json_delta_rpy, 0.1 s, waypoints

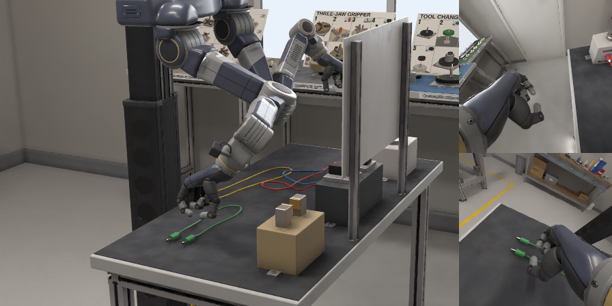R 268 -586 897, -6 -25 -97, -98 22 0, 10, tips 18 29 106, 17 65 108, 7 43 74, -10 41 66, -21 39 59. L 401 305 1002, 8 -24 -97, -95 -31 0, 10, tips 17 -29 107, 18 -65 108, 6 -43 74, -10 -40 66, -21 -39 59. Base. Camera 906 -2071 1519, -34 90 -28, 94 34 -3

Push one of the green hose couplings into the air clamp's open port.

{"right": {"position": {"x": -1.8, "y": -14.2, "z": -14.6}, "grip": 0.12, "thumb": {"thumb_x": -1.0, "thumb_y": 0.0, "thumb_z": -0.1}, "index": {"index_x": -0.1, "index_y": -0.2, "index_z": 0.0}, "middle": {"middle_x": 0.0, "middle_y": 0.1, "middle_z": 0.2}, "ring": {"ring_x": 0.0, "ring_y": 0.0, "ring_z": 0.2}, "little": {"little_x": 0.2, "little_y": 0.0, "little_z": 0.0}}, "left": {"position": {"x": 0.0, "y": 0.2, "z": 0.0}, "rotation": {"roll": 0.1, "pitch": -0.1, "yaw": 0.1}, "grip": 0.12, "thumb": {"thumb_x": -0.8, "thumb_y": -0.3, "thumb_z": -0.2}, "middle": {"middle_x": 0.0, "middle_y": -0.2, "middle_z": -0.1}, "ring": {"ring_x": -0.1, "ring_y": 0.0, "ring_z": -0.7}, "little": {"little_x": -0.1, "little_y": -0.3, "little_z": -0.5}}, "base": {"forward": 0.1, "left": 0.7, "turn_left": 0.0}}
